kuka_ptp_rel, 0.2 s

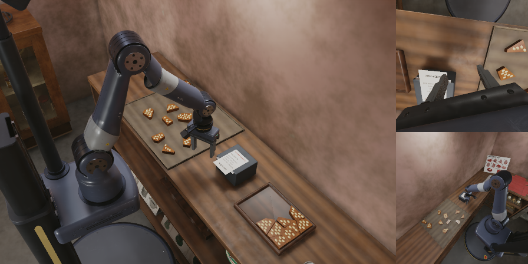R joints 5 32 102 -1 46 146, 446 -36 119, 0 -1 -100, -49 87 -1, 67. Torso joints 497. Base. Camera -34 -854 1130, 35 63 -69, 87 -49 0

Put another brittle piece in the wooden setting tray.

PTP_REL {A1 -5.53, A2 -2.29, A3 4.20, A4 0.15, A5 -1.88, A6 0.91}
